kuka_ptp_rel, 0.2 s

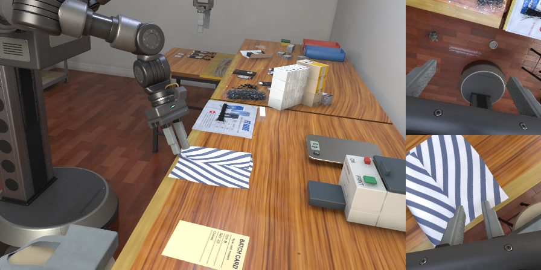R joints 105 40 -119 87 -61 -15 159, 670 -395 805, 45 -19 -87, -38 -92 0, 27. L joints 128 19 -121 76 -84 39 139, 585 241 1011, 0 0 -100, 0 -100 0, 110. Torso joints 580. Camera 864 -1199 1237, -15 89 -43, 98 20 7

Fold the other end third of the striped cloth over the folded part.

R: PTP_REL {A1 -0.24, A2 0.64, A3 0.39, A4 -1.18, A5 -3.31, A6 -0.91, A7 5.47}
L: PTP_REL {A1 -0.04, A2 0.08, A3 -0.05, A4 -0.04, A5 0.04, A6 0.00, A7 -0.10}
